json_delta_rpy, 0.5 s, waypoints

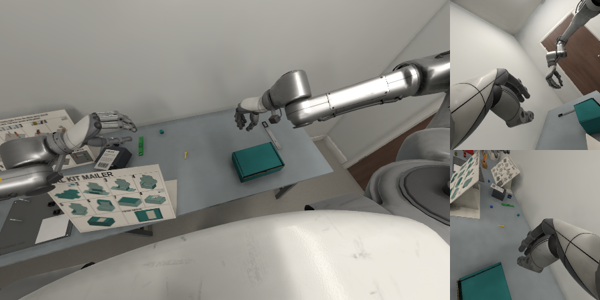R 492 -185 317, 1 0 -100, 70 71 0, 10, tips 16 37 134, 25 64 136, 6 63 135, -11 64 132. L 492 215 389, 25 -72 -64, -22 60 -77, 30, tips 15 -28 134, 25 -74 136, 6 -74 135, -11 -74 131. Base. Head -13 58. Camera 122 -14 780, 52 -12 -85, -23 -97 0

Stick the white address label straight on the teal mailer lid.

{"right": {"position": {"x": 0.4, "y": 0.0, "z": -0.1}, "rotation": {"roll": 0.1, "pitch": 0.0, "yaw": 0.0}, "grip": 0.10, "thumb": {"thumb_x": -0.4, "thumb_y": -0.1, "thumb_z": 0.0}, "index": {"index_x": 0.1, "index_y": 0.5, "index_z": -0.6}, "middle": {"middle_x": 0.0, "middle_y": 0.3, "middle_z": -0.6}, "ring": {"ring_x": 0.0, "ring_y": -0.1, "ring_z": 0.0}}, "left": {"position": {"x": 0.4, "y": 0.1, "z": -0.1}, "thumb": {"thumb_x": -0.1, "thumb_y": -0.6, "thumb_z": 0.0}, "index": {"index_x": 0.0, "index_y": -0.1, "index_z": 0.0}, "middle": {"middle_x": 0.0, "middle_y": 0.6, "middle_z": 0.0}, "ring": {"ring_x": 0.0, "ring_y": 0.7, "ring_z": 0.0}}, "base": {"forward": 31.9, "left": 135.1, "turn_left": -2.2}}
